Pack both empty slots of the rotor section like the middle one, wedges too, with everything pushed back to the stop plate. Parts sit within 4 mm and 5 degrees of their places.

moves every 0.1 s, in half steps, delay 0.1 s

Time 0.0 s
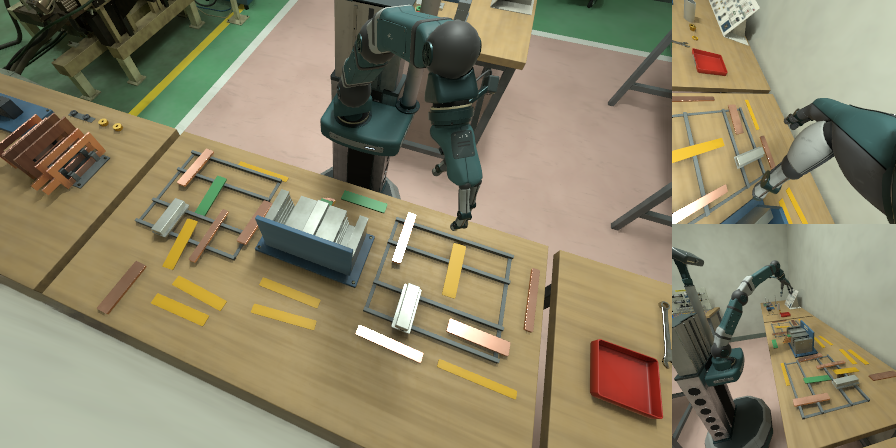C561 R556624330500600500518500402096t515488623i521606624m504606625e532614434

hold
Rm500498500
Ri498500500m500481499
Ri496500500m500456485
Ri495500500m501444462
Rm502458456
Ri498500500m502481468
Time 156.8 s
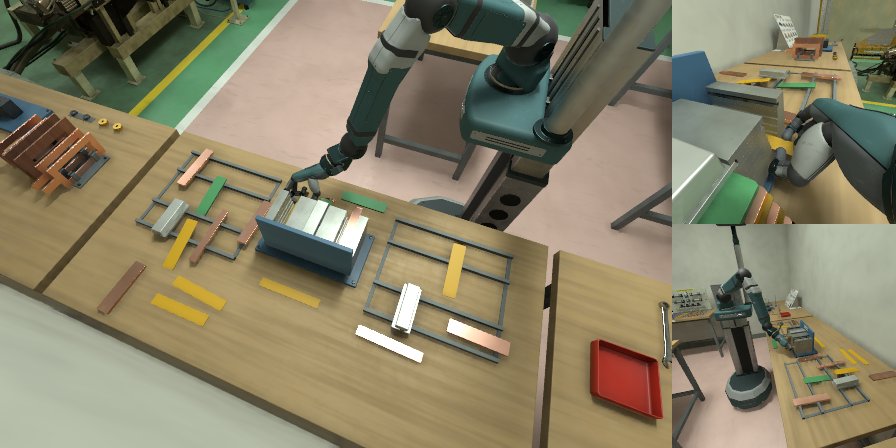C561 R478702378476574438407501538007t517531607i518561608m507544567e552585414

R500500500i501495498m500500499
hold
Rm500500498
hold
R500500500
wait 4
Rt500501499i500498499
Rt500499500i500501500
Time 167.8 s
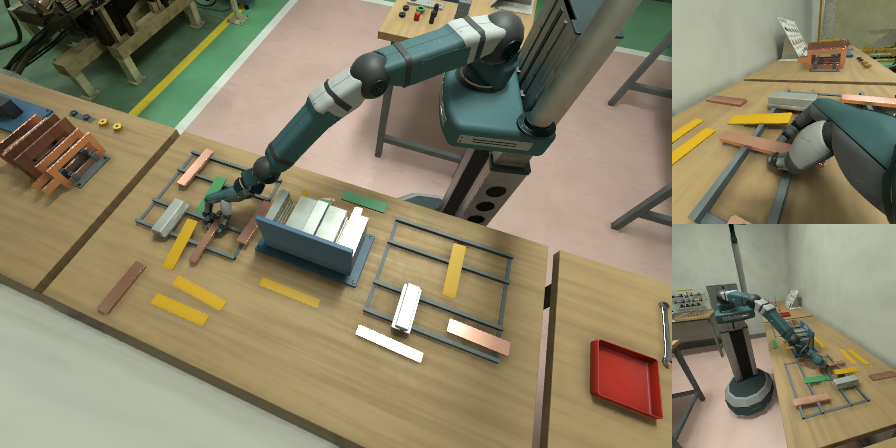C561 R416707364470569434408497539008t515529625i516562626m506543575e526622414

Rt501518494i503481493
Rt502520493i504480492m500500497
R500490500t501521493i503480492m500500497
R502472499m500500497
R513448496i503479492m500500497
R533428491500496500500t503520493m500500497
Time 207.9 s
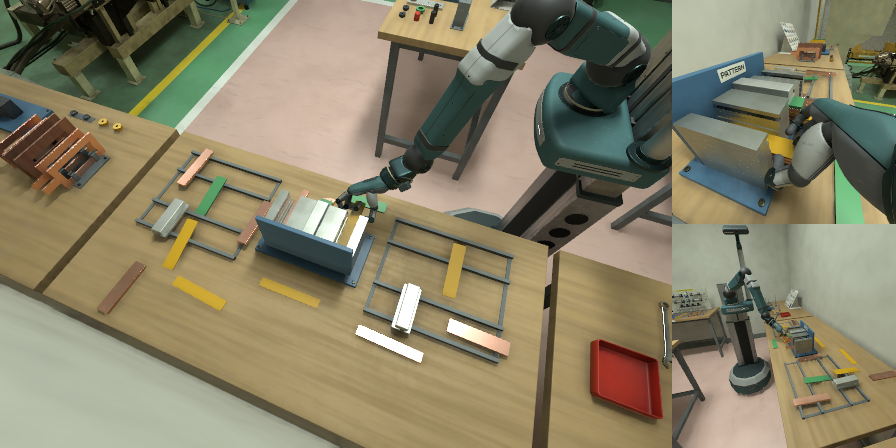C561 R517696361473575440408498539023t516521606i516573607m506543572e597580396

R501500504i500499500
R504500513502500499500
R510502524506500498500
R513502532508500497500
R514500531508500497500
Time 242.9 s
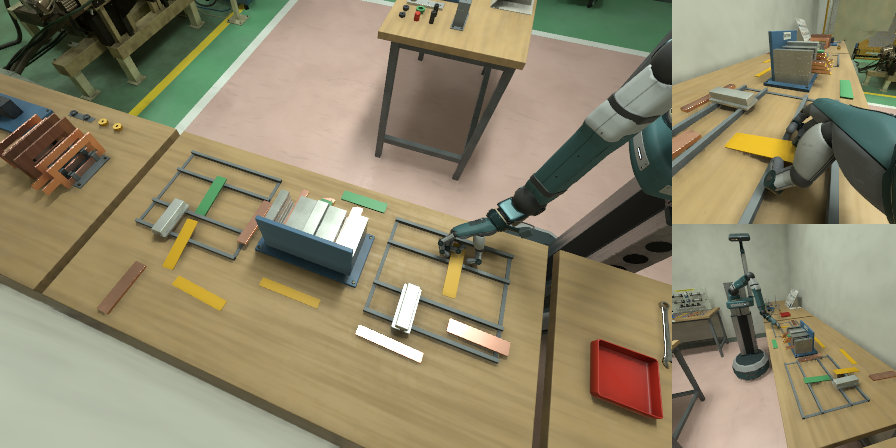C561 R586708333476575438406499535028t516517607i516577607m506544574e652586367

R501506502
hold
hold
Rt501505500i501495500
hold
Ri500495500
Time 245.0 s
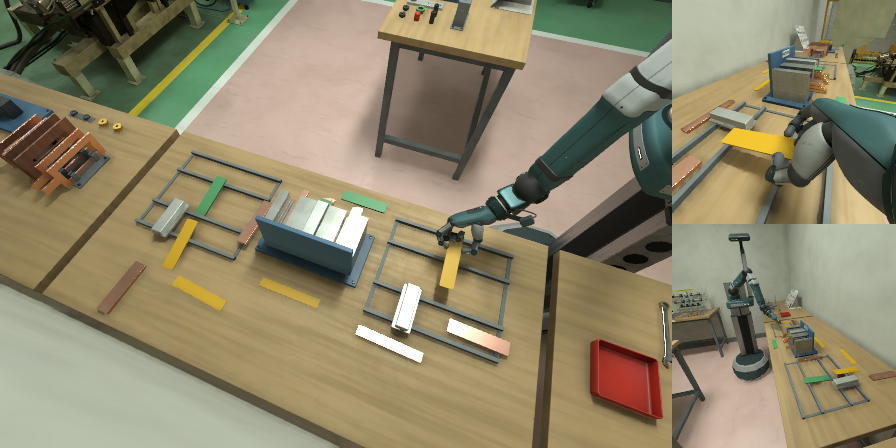C561 R579692335476576440406497535018t517523607i517569608m506544566e655577371

R461446511
R477468506503500501500
hold
hold
hold
R488490508
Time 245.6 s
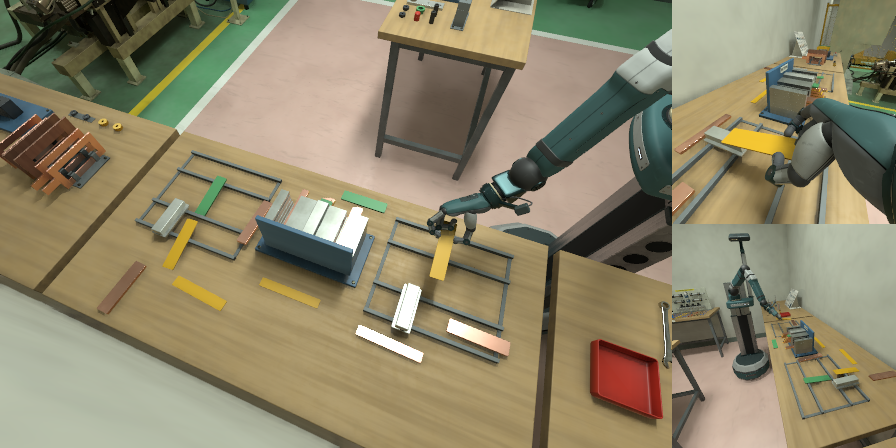C561 R572683336475578442406496535018t517523607i518569608m506545565e658571374

R472478518503502501500
R458466526503502503500
R451464531506504504500
R455464530
R462470525503502503500
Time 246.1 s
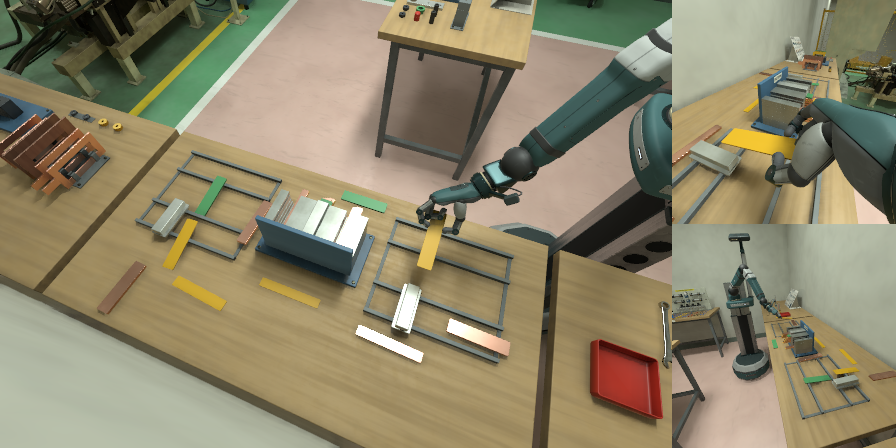C561 R563676342472579445407493537018t517523607i518569608m506545565e658570376

R480484515
R492494507501500502500
hold
hold
R502500499
B508500499
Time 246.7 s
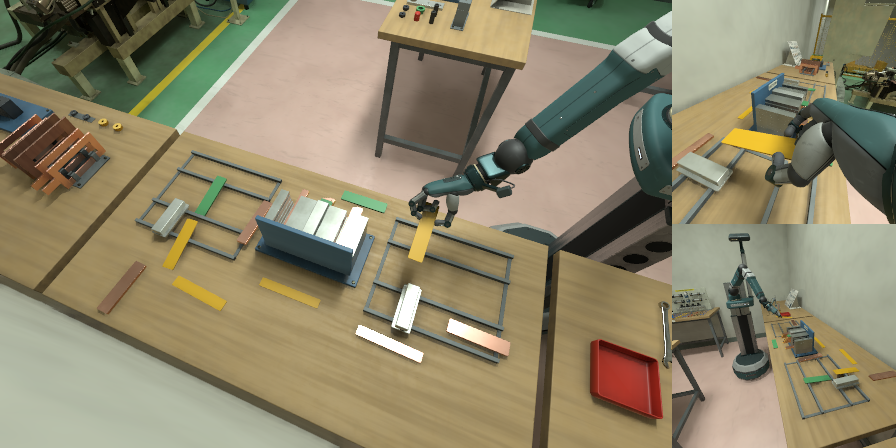C561 R560673344471579447408491538018t517523607i518569608m506545565e658569378

B521500500
B537500500
B549500501
B557500501
B561500501
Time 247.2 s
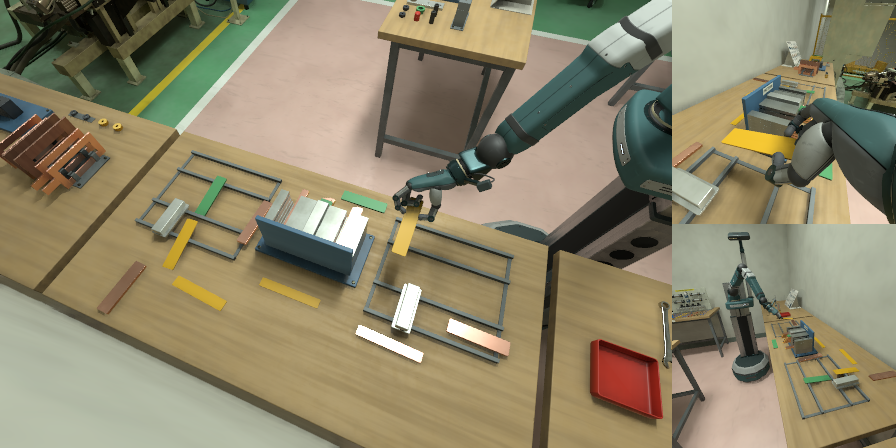C561 R548673349471579447408491538018t517523607i518569608m506545565e646569383

B561500501
B556500500
B546500500
B533500500
B519500501
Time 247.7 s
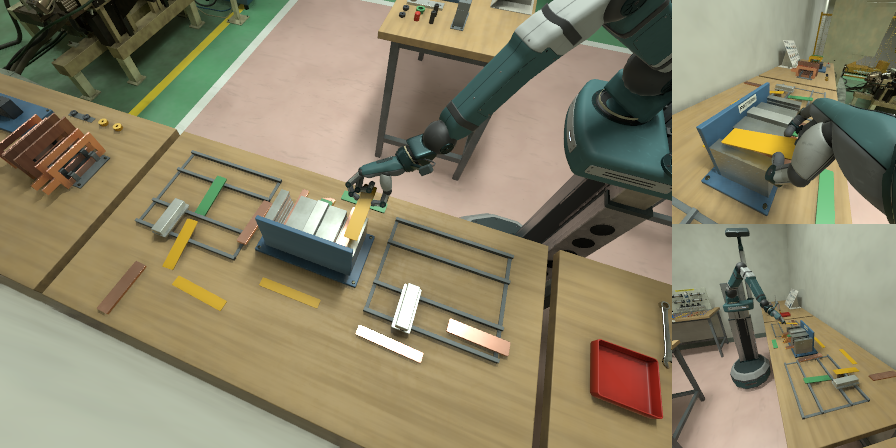C561 R521674360471579446408492537018t517523607i518569608m506545565e619569394

hold
hold
hold
hold
R498502501
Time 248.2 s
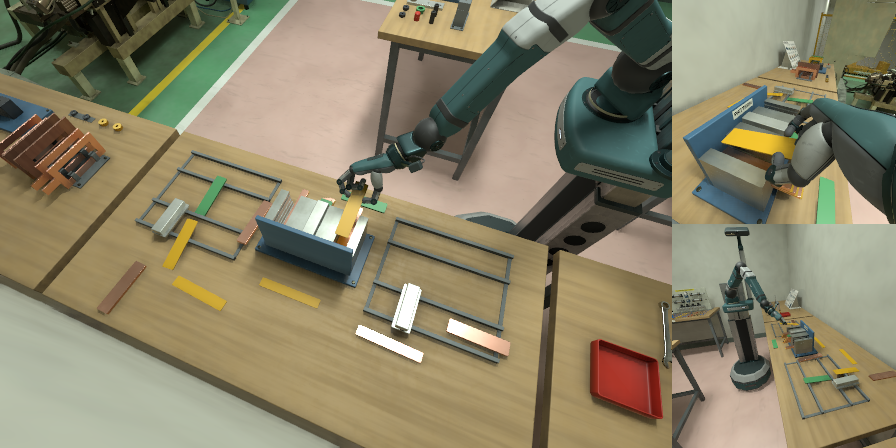C561 R517673361471579446408491537018t517523607i518569608m506545565e615569396

R500512500
R500522500
R498524501
R498516501
R500506500
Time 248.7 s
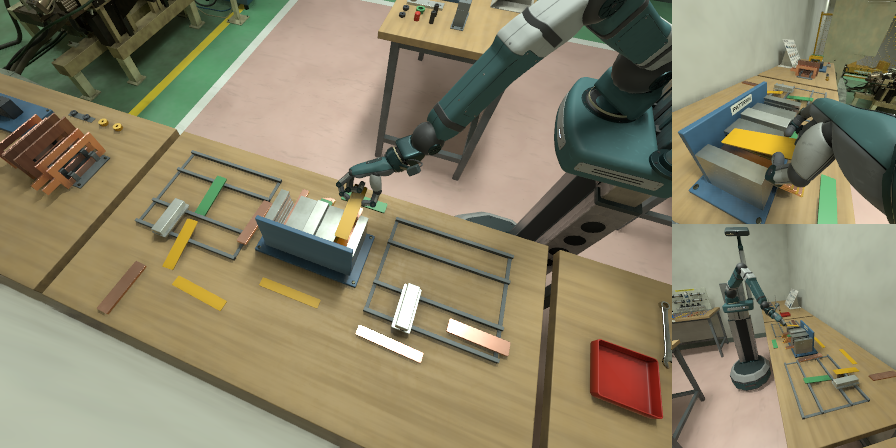C561 R517677362471579446408491537018t517523607i518569608m506545565e613571396

R500502500
hold
hold
hold
R503508501497502499500
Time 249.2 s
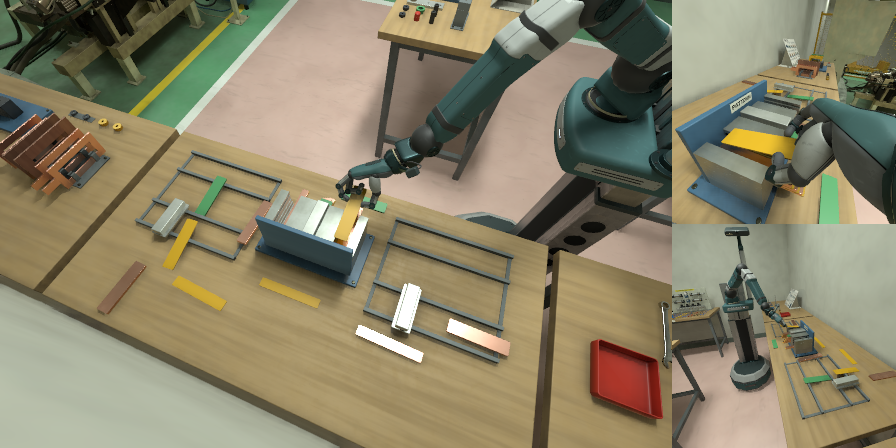C561 R516678361471579446408491537018t517523607i518569608m506545565e613572395

R502516499496504499500
R500516500
R500510500498502501500
R500506500500500500500
R502504499502498499500
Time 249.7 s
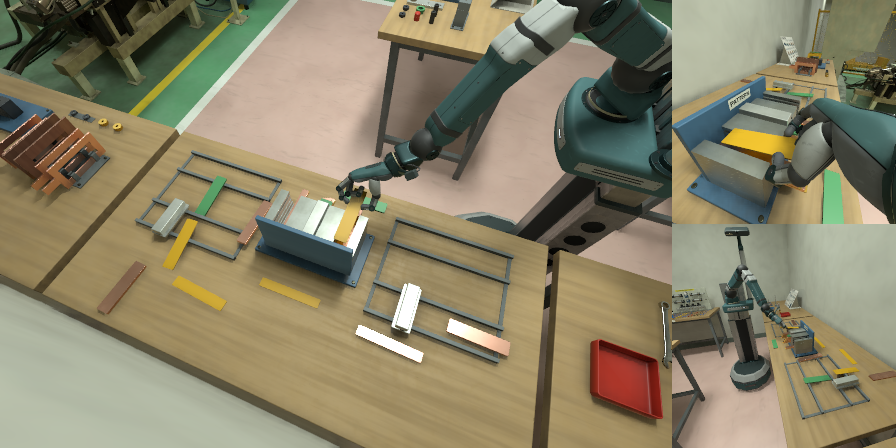C561 R517681361470578445408493539018t517523607i518569608m506545565e612574395

R502504499504498499500
R502504499506498498500
R500502500506496498500t500502499i500497499
R500504500506496498500m500499501
R500506500i500496499m500499502
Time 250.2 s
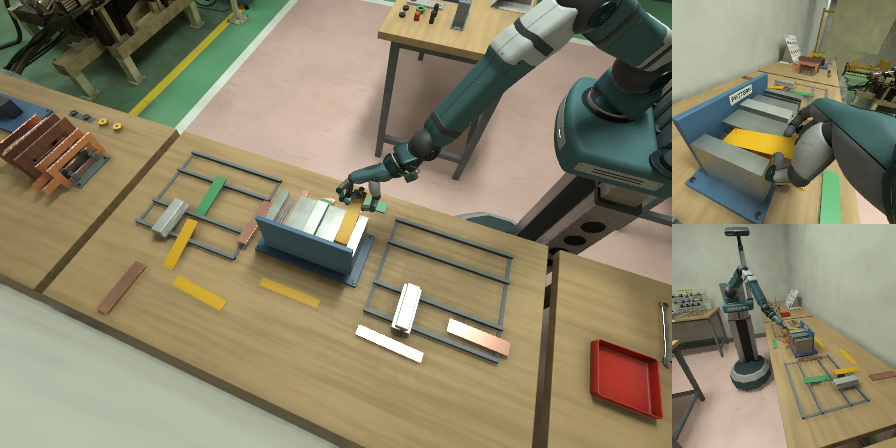C561 R517682361473580447407492536018t517523607i517569608m506545565e612575395

R500510500500500500500
R501514502498502501500
R501518502498502501500
R500518500496502501500
R500518500
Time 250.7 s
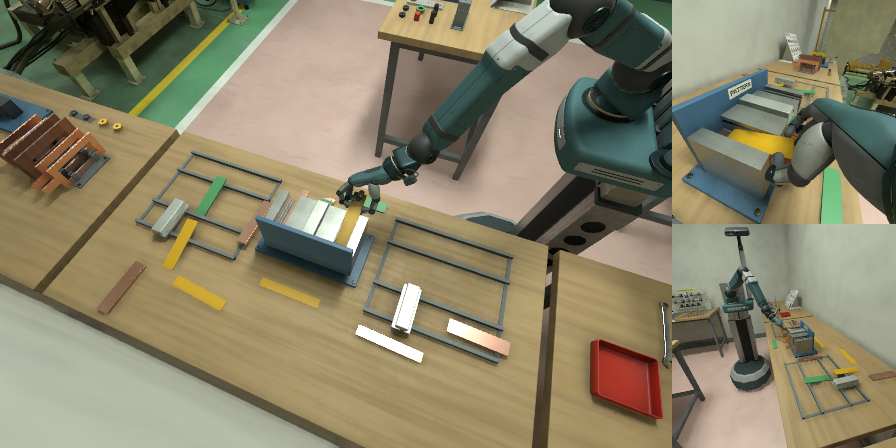C561 R517685361473580447407492537018t517523607i517569608m506544567e610577395

R500520500
R501520502
R501518502499502498500
R501518502500502494500m500500501
R498520501501502489500
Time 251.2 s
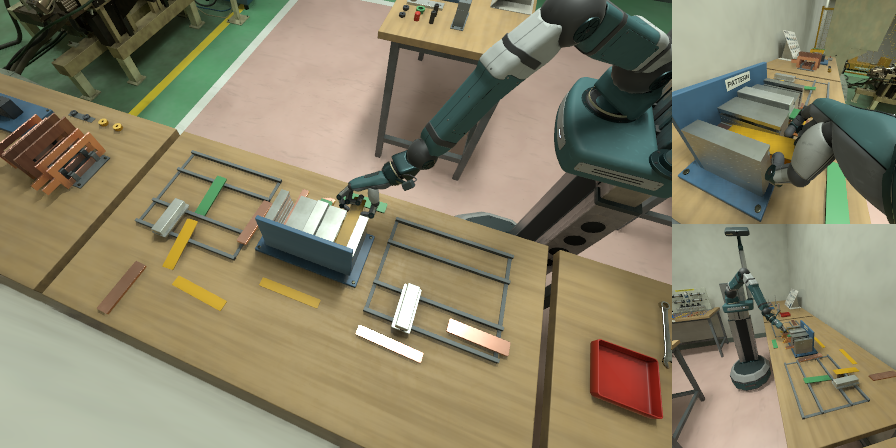C561 R517690361473580446408494538018t517523607i517569608m506544567e609580394

R498518501503500489500
R498510501501500491500
hold
hold
hold
Rt500501500i500499500
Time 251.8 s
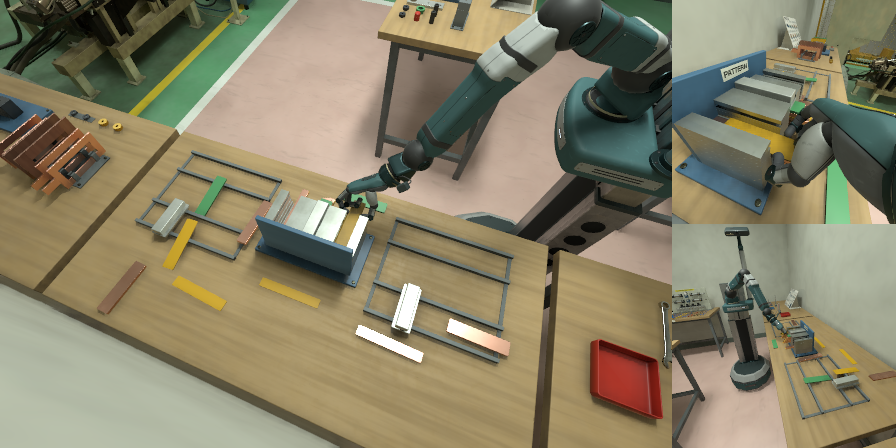C561 R517693361478582447408499538018t517523607i517568608m506544568e608582394

Rt500499500i500501500
Rt500496500i500503500
Rt498494500i499506500
R500502500500500500500t498494500i499507500m500500503
Rt499498500m500500505
Rt500500499i500502499m500500505
hold
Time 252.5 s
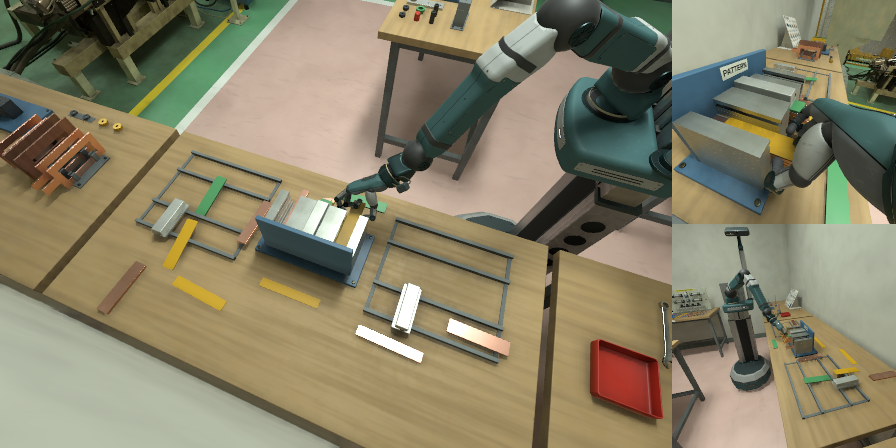C561 R517694361478582447408499538028t516517607i516576608m506544571e608582394

Rm500500502
R501500504t500501500
R507500515504500499500
R511500526506500498500
R513498532506500498500
R513500532506500498500
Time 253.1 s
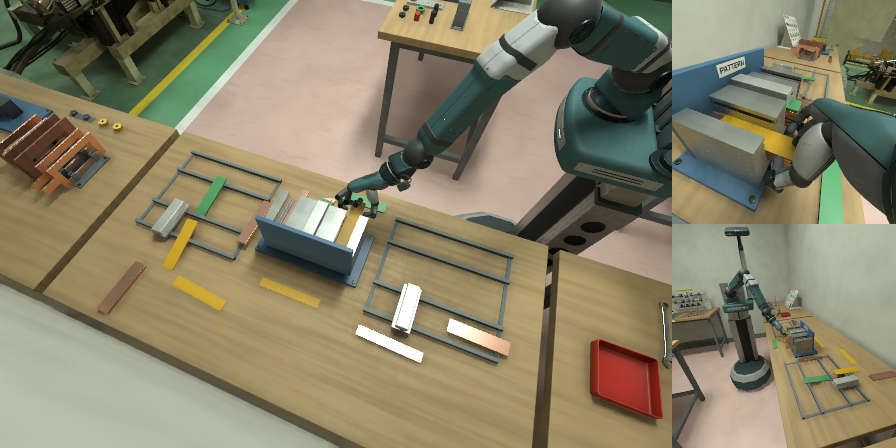C561 R518694364478583449408499538026t516518607i516576607m506544574e608581395

R508500518
R503500508
hold
hold
Rt501505500i501496501
hold
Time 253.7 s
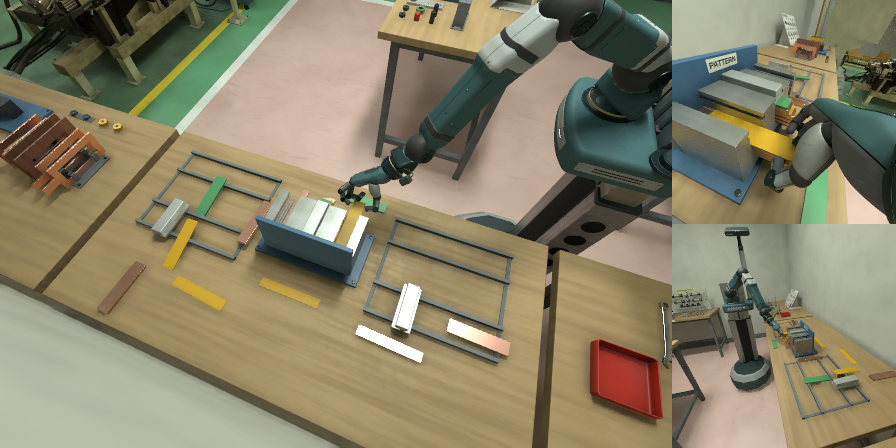C561 R520694368479585451408499538026t516518607i516576607m506544574e608579397

Ri501495501
Rt500501500i500495500
Rt500497500i500495500
Ri500495500
Rt500501499i500499499
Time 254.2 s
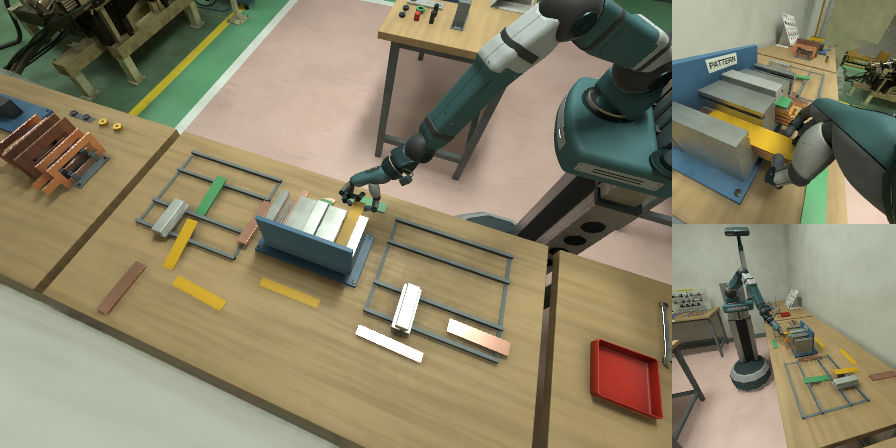C561 R520694368479585451408499538020t517521607i517568608m506544574e608579397

Rt500505499i500499499m500500498
Rt500504499i500500499m500500497
R499500496t500503500i500498500m500500497
R496500489498500501500m500500497
R491498480496500501500i500497499m500500497
